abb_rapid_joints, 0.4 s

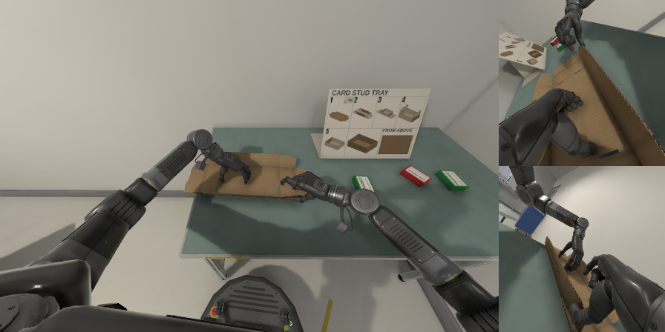R joints 21 47 -36 108 104 -32 -59, 436 -95 61, 27 56 -78, 34 71 62, 41, tips 15 8 117, 15 85 118, 6 44 74, -10 40 66, -22 39 59. L joints 50 29 -45 78 82 -80 -51, 493 117 16, -8 -2 -100, -11 99 -1, 79, tips 14 1 124, 21 -94 126, 4 -93 123, -12 -95 122, -28 -94 107. Torso joints 282. Base. Head 6 46. Camera 92 7 571, 66 8 -75, 11 -99 -1
T_ROB_R: MoveAbsJ [21.3,46.9,-36.0,107.7,104.2,-32.2,-58.7], vmax, fine, tool0;
T_ROB_R: g_MoveTo 41.4;
T_ROB_R: Set_thumb [14.7,7.9,117.4];
T_ROB_R: Set_index [14.7,85.1,118.0];
T_ROB_R: Set_middle [6.0,43.5,74.3];
T_ROB_R: Set_ring [-9.7,40.3,66.2];
T_ROB_R: Set_little [-21.5,38.8,59.2];
T_ROB_L: MoveAbsJ [49.8,28.8,-44.6,78.3,81.5,-79.6,-51.4], vmax, fine, tool0;
T_ROB_L: g_MoveTo 79.3;
T_ROB_L: Set_thumb [14.2,0.8,124.0];
T_ROB_L: Set_index [21.1,-93.7,125.7];
T_ROB_L: Set_middle [3.7,-93.4,123.3];
T_ROB_L: Set_ring [-12.5,-95.1,121.6];
T_ROB_L: Set_little [-27.6,-94.2,107.4];
Set_torso [282.3];
Set_base [0.0,0.0,0.0];
Set_head [6.3,45.7];

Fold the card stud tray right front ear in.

T_ROB_R: MoveAbsJ [37.2,39.0,-46.5,101.5,88.4,-34.7,-39.8], vmax, fine, tool0;
T_ROB_R: g_MoveTo 41.5;
T_ROB_R: Set_thumb [15.2,8.5,116.4];
T_ROB_R: Set_index [15.1,85.1,118.5];
T_ROB_R: Set_middle [6.0,43.6,74.6];
T_ROB_R: Set_ring [-9.8,40.4,65.6];
T_ROB_R: Set_little [-21.0,38.2,59.9];
T_ROB_L: MoveAbsJ [49.2,28.4,-45.2,77.0,81.2,-79.5,-52.0], vmax, fine, tool0;
T_ROB_L: g_MoveTo 77.9;
T_ROB_L: Set_thumb [15.4,-0.8,124.3];
T_ROB_L: Set_index [21.0,-93.9,125.7];
T_ROB_L: Set_middle [3.8,-93.6,125.0];
T_ROB_L: Set_ring [-12.5,-94.5,121.6];
T_ROB_L: Set_little [-28.1,-95.8,107.1];
Set_base [0.1,0.1,0.0];
